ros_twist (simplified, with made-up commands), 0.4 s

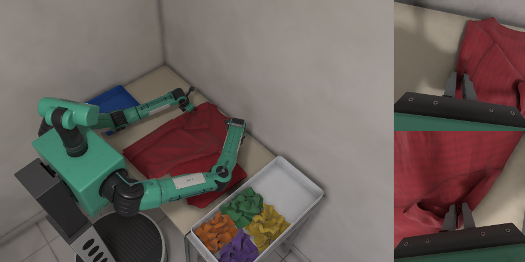R 758 -261 32, 0 0 -100, 99 -14 0, 14. L 816 118 20, 42 -6 -91, -14 -99 0, 14. Base. Camera -163 -810 1543, 46 41 -79, 67 -74 0

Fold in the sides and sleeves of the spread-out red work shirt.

right_twist: {linear: {x: 0.001, y: 0.002, z: -0.002}, angular: {x: 0.00, y: 0.00, z: 0.00}}
right_gripper: {position: 0.002}
left_twist: {linear: {x: 0.002, y: 0.014, z: 0.000}, angular: {x: -0.01, y: 0.00, z: 0.00}}
left_gripper: {position: 0.002}
cmd_vel: {linear: {x: 0.000, y: 0.000}, angular: {z: 0.000}}
